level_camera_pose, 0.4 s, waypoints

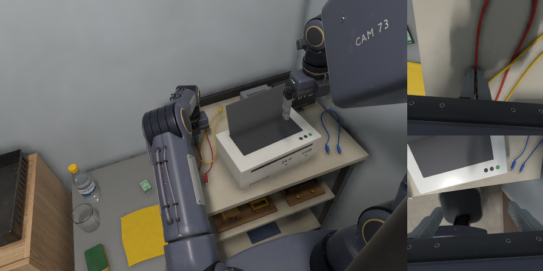R 228 537 566, 0 100 0, 96 0 27, 110. L -104 813 718, 0 100 0, 94 0 34, 3. Base. Camera 825, -6 74 67, 100 9 0
R557634392500600500596500527110 L474703430500600500594500534003 B500500500

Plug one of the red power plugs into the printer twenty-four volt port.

L474700429500600500594500534004
